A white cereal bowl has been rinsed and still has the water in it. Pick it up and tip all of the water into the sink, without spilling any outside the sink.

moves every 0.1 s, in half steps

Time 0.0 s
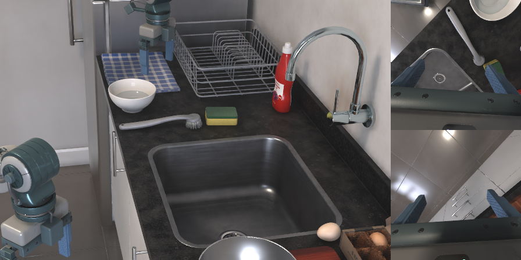C530 R444693458500600500551500586110e371672501 L480687665500600500551500586110e418622730

R496498498 L495496502500500500493
L494498504500498500500
L493500506503496499487
L489506510503492499500
L484512515505486498482
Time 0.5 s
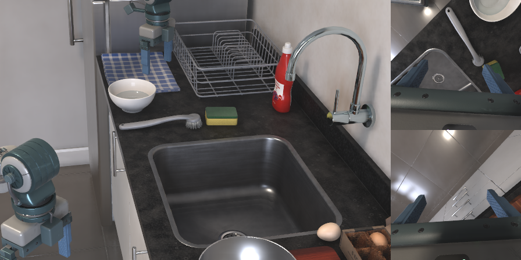C530 R444693458500600500551500586110e371672501 L480687665500600501549499587097e418621730

L480518519507480499500e511424501
L476526522510474498493
L474532523512470499500
L470538526512464499493e503488499
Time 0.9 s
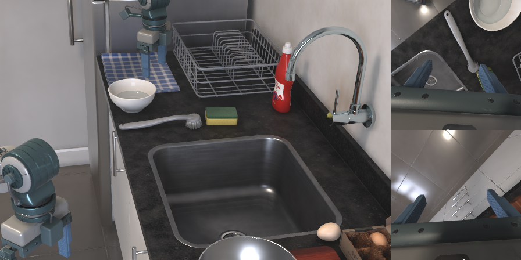C530 R444693458500600500551500586110e371672500 L477691668500600505539495592083e419612731

R497496501 L473532525510470498500e505488498
L480520519507480499500e505482498
L486506511e505492498
hold
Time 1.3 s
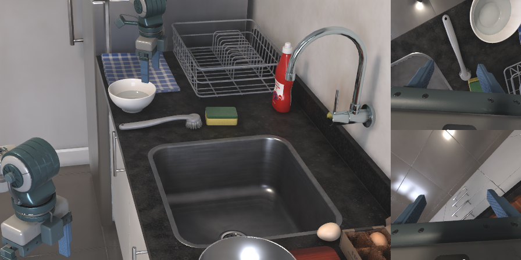C530 R444693458500600500551500586110e371672501 L475696671500600510526491596076e420610731

hold
hold
hold
L494496504500498500493
L493500506503496499500e486546507
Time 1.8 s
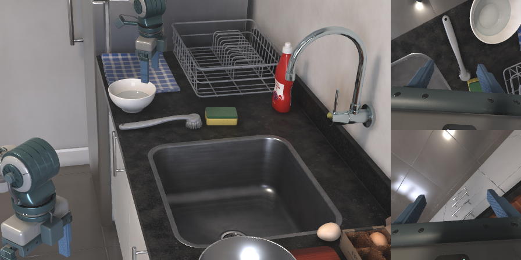C530 R444693458500600500551500586110e371672501 L475696671499600510526491596076e420610731

L493508506503492499487e472592507
L492522507505486498500e463632504
L489534510507480499482
L483546516510474498500
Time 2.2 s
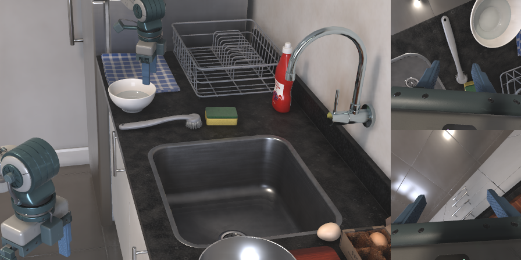C530 R444693458500600500551500586110e371672501 L474700672499599512518488598057e416624731

L478552523512468497493
L472556531515464496500
L467556537515460496494
L462552542515460496500
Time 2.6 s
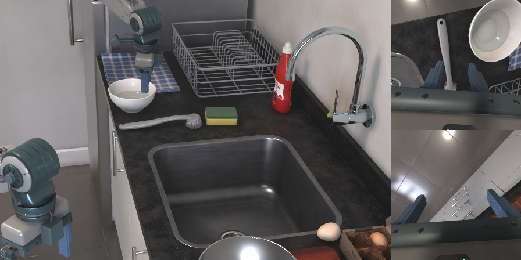C530 R444693458500600500551500586110e371672501 L471709676498598519500481598044e411636731

L462546544514462498500
L462536544512466497500
L463526540512470499500
L469516534510476498500
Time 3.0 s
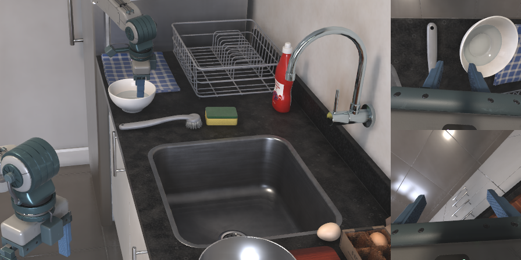C530 R444693458500600500551500586110e371672501 L465715683495597525482474595044e409635732

L475508524507482499500
L484502515
hold
hold
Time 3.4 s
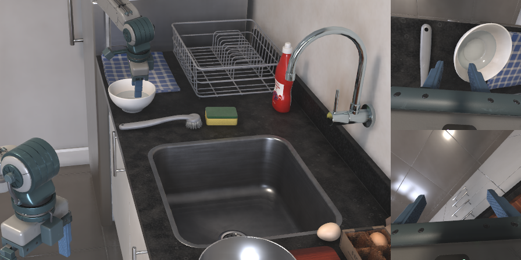C530 R444693458500600500551500586110e371672501 L463716685494596527476472593044e410631733

L495496502500498500500
hold
hold
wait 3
L496494500
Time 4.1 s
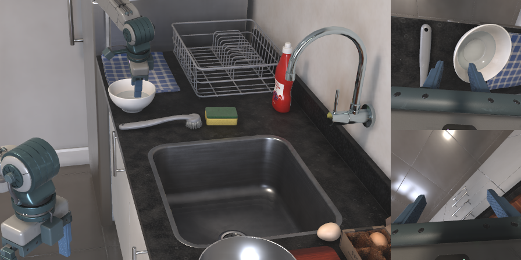C530 R444693458500600500551500586110e371672501 L463716685493596527475472593044e410630733

L493492501
hold
hold
hold
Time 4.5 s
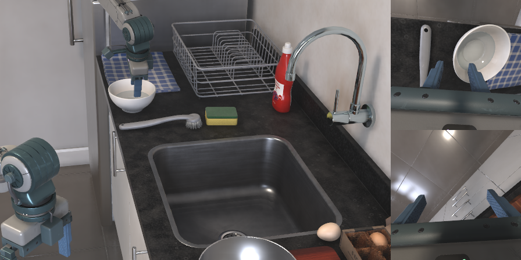C530 R444693458500600500551500586110e371672501 L463716685493596527475472593044e411628733

hold
L497496501500500500497
L496498503
L496504503
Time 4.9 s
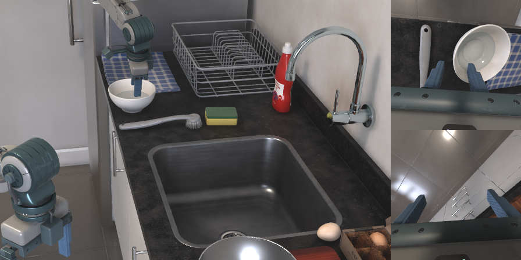C530 R444693458500600500551500586110e371672501 L463716686493596527475472593041e411628733

L496514505
L497524507
L496534509
L498540510500502500496
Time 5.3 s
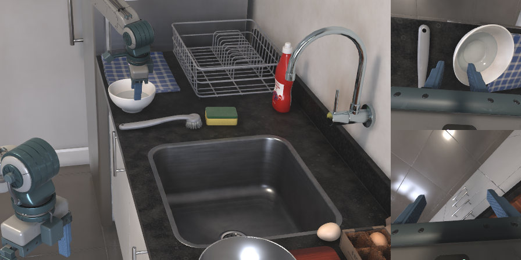C530 R444693458500600500551500586110e371672501 L463720687493596527475472593037e408634733

L498544510
L495544511
L495542511
L493536510500500500496
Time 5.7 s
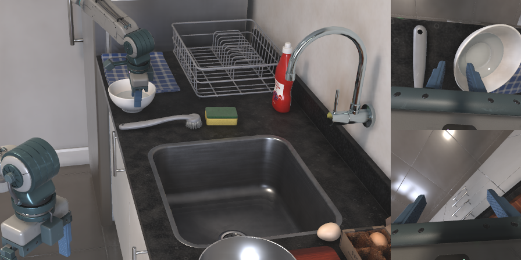C530 R444693458500600500551500586110e371672501 L463727688493596527476472593033e403645731

L494528508
L495520506
hold
hold
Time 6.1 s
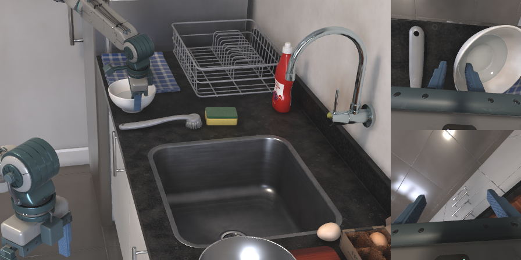C530 R444693458500600500551500586110e371672501 L462731689493596527476472593033e401649730

hold
L497498501500500500491
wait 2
L498496499
hold
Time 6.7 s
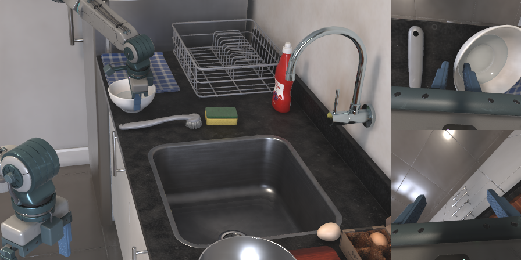C530 R444693458500600500551500586110e371672501 L462731689493596527476472593024e400650730

hold
hold
L497496501501500498491
hold
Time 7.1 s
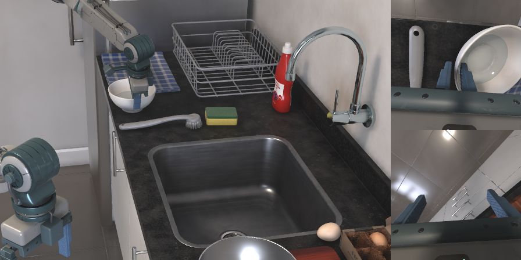C530 R444693458500600500551500586110e371672501 L463731689493596527476472593015e400650730

L497496501501500498485
hold
hold
hold
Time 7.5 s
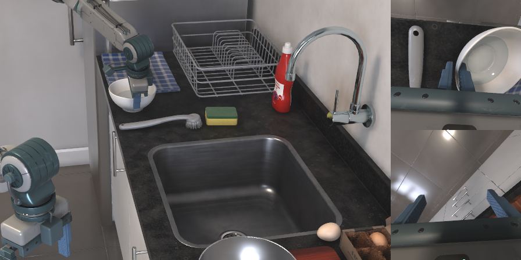C530 R444693458500600500551500586110e371672501 L463731689493596527476472593011e400650730

hold
hold
hold
hold
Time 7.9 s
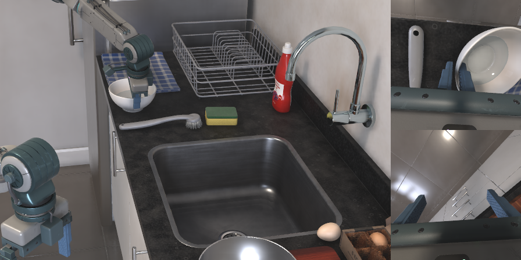C530 R444693458500600500551500586110e371672501 L463731689493596527476472593011e400650730

hold
L498498499
hold
hold
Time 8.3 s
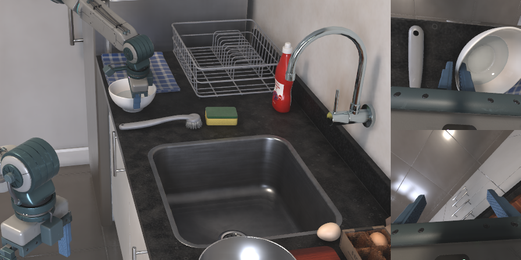C530 R444693458500600500551500586110e371672501 L463731689493596527476472593011e400650730

hold
L498494499
L498490499
L500482500
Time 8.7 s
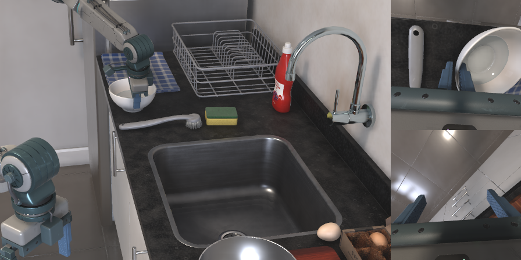C530 R444693458500600500551500586110e371672501 L463731689493596527476472593011e400650730

L501476498
L501468498
L501462498502500501500
L505456498
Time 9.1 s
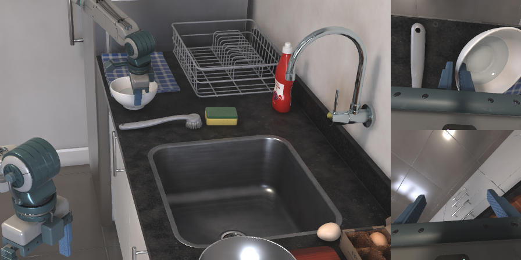C530 R444693458500600500551500586110e371672500 L464727689493596526476474593011e403645732

L509452495
L512452494
L513454495
L513458495
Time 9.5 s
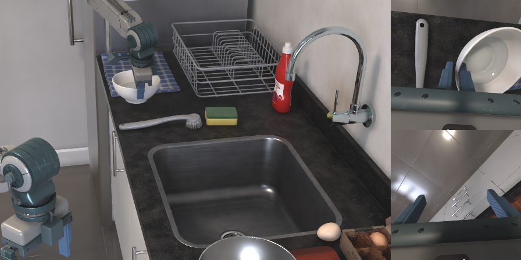C530 R444693458500600500551500586110e371672500 L466721688493596525476474593011e406639732

L513462495
L511468496
L508476497
L503482499504500500500
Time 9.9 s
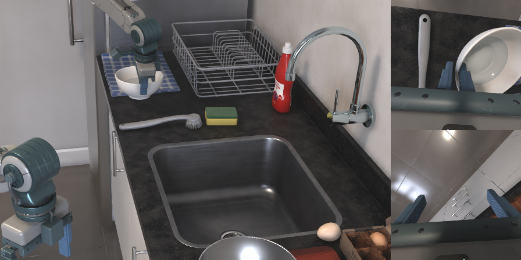C530 R444693458500600500551500586110e371672501 L468718687493596526476474593011e408637732

hold
hold
hold
hold
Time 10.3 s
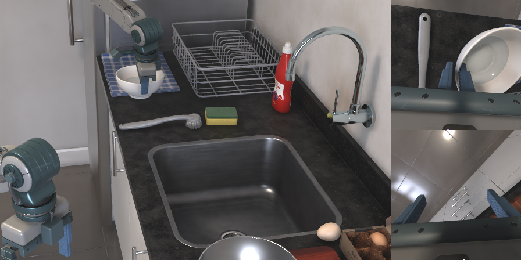C530 R444693458500600500551500586110e371672501 L468717687493596526476473593011e408638732

hold
hold
L495492502
L492492503
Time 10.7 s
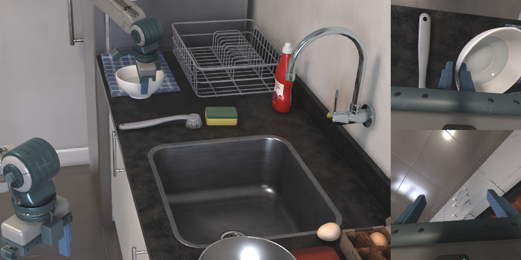C530 R444693458500600500551500586110e371672501 L468717687493596526476473593011e408638732

hold
hold
hold
hold
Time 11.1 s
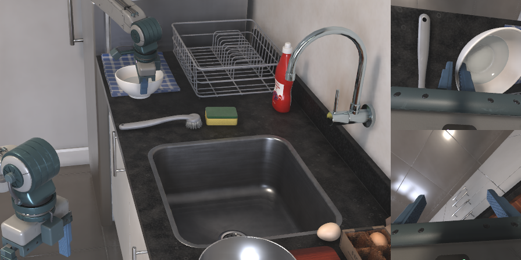C530 R444693458500600500551500586110e371672501 L468717687493596526476473593011e408637732

L498490499
L501490498
L506490496
L511490492
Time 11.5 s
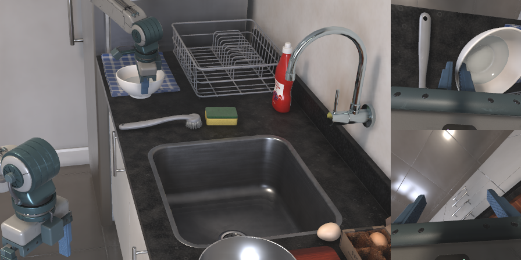C530 R444693458500600500551500586110e371672501 L469717687493596526476473593011e408638732

L518490491
L524490487
L530490483
L538488480
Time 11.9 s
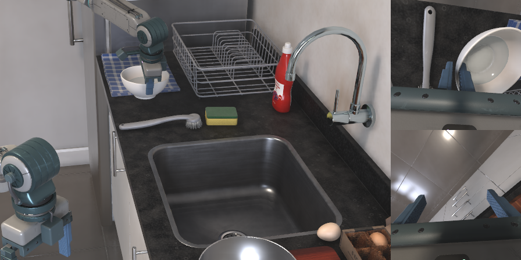C530 R444693458500600500551500586110e371672501 L473716685493596526476473593011e408647728

L543488478
L547488476
L553488472
L558488470
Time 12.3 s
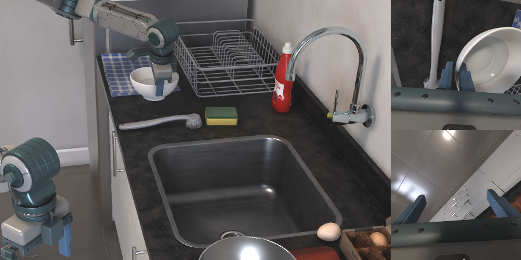C530 R444693458500600500551500586110e371672501 L481716681493596526476473593011e410660720

L564488468
L567488465
L571488463
L576488461
